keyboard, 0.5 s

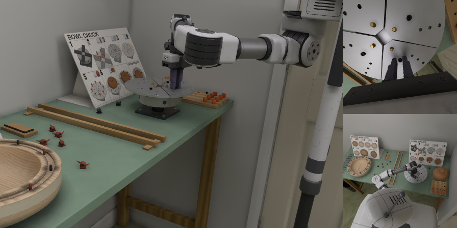R 44 349 1358, 0 100 0, 75 0 66, 15. Base. Camera 468, 3 32 95, 100 -8 0

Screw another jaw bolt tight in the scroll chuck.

> q64
